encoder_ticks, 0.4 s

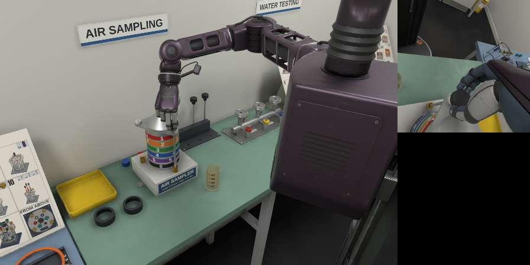R joints 93 48 -102 92 118 -73 -76, 466 -166 1028, 7 -16 -99, -39 91 -17, 24, tips 13 21 105, 20 58 105, 5 58 105, -8 34 55, -18 33 50. Torso joints 745. Base. Camera 47 478 1487, 39 -75 -54, -88 -47 1
3111,2600,888,3098,3395,1222,1184,24,13,21,105,20,58,105,5,58,105,-8,34,55,-18,33,50,745,0,0,2048

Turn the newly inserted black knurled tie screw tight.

3114,2603,885,3111,3385,1234,1212,7,14,43,98,18,48,103,5,48,102,-8,34,51,-17,33,47,745,0,0,2048
